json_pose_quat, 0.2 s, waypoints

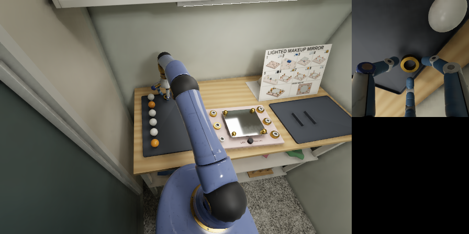R 695 98 33, 3 1 -100, 100 5 3, 52, tips 0 -34 146, 30 17 147, -30 17 146. Base. Camera 14 140 707, 59 -9 -80, -15 -99 0
{"arm": {"position": [0.695, 0.098, 0.033], "rotation": [0.010, 0.687, 0.726, 0.013], "gripper": 0.052, "thumb": [0.000, -0.034, 0.146], "index": [0.030, 0.017, 0.147], "middle": [-0.030, 0.017, 0.146]}, "base": [0.000, 0.000, 0.000]}

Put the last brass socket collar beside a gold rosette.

{"arm": {"position": [0.695, 0.099, 0.022], "rotation": [0.011, 0.687, 0.726, 0.014], "gripper": 0.044, "thumb": [0.000, -0.030, 0.146], "index": [0.026, 0.015, 0.147], "middle": [-0.026, 0.015, 0.146]}}
